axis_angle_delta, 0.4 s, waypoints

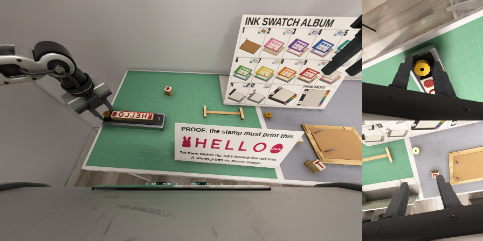R 355 -372 241, 0 0 -100, -3 -100 0, 47. L 364 282 47, 0 0 -100, 75 -66 0, 34. Base. Head 0 59. Camera 108 0 418, 52 0 -86, 0 -100 0

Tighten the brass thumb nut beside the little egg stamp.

right position: 0.0 0.0 0.0
left position: -0.1 0.0 0.0; rotation: 0.00 0.00 1.00 13.6; gripper: 3.4
base: 0.0 0.0 0.0
